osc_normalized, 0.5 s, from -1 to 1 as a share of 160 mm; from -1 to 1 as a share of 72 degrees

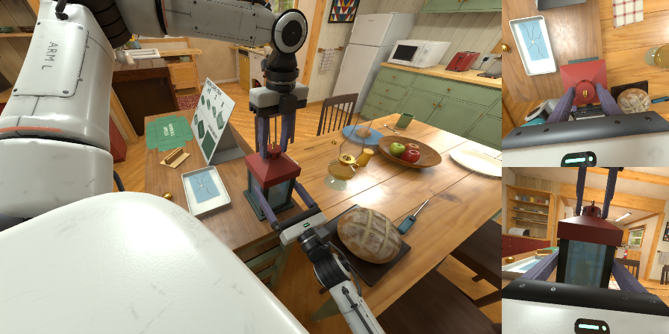R 439 259 110, 33 93 17, 94 -33 0, 112. L 448 286 225, 0 0 -100, 95 -33 0, 55. Base. Head 45 41. Camera 130 59 501, 53 53 -66, 70 -71 0

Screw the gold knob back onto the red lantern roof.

[0.000, 0.000, 0.000, 0.000, 0.000, 0.000, -0.64, -0.005, 0.005, 0.070, 0.000, 0.000, 0.000, -0.04, 0.000, 0.000, 0.000, 0.000, 0.000]
